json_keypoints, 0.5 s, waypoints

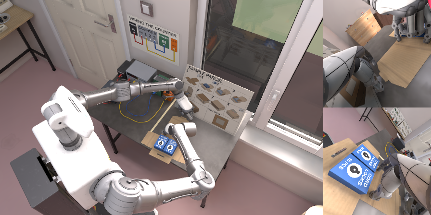R 539 69 16, 16 8 -98, -39 92 1, 49, tips 11 6 133, 16 95 134, 7 48 80, -10 43 71. L 693 116 19, 0 -14 -99, -1 99 -14, 24, tips 15 -23 122, 17 -79 123, 6 -47 80, -11 -44 71. Base. Camera 51 -558 1463, 33 47 -82, 79 -62 -4
{"right": {"points": [519.9, 59.1, 134.1, 553.0, 37.1, 15.7, 525.8, 100.8, 16.5], "thumb": [11.3, 5.7, 133.0], "index": [15.9, 94.9, 134.4], "middle": [6.8, 47.5, 79.9], "ring": [-10.4, 43.2, 71.1]}, "left": {"points": [693.1, 132.7, 138.2, 693.1, 137.9, 16.3, 693.6, 93.9, 22.5], "thumb": [15.1, -22.5, 122.0], "index": [17.0, -78.8, 123.2], "middle": [6.3, -47.5, 80.2], "ring": [-10.7, -43.5, 71.4]}, "base": [0.0, 0.0, 0.000]}

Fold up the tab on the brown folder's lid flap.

{"right": {"points": [521.1, 57.3, 125.1, 549.9, 43.1, 6.4, 528.8, 92.8, 7.6], "thumb": [13.4, 16.6, 133.0], "index": [16.9, 89.9, 135.4], "middle": [6.8, 47.5, 79.8], "ring": [-10.4, 43.2, 71.0]}, "left": {"points": [694.7, 128.9, 123.4, 694.5, 137.0, 1.6, 694.9, 93.1, 6.7], "thumb": [15.2, -22.6, 122.6], "index": [17.1, -78.4, 124.0], "middle": [6.4, -47.5, 80.3], "ring": [-10.7, -43.5, 71.5]}, "base": [0.0, 0.1, 0.000]}
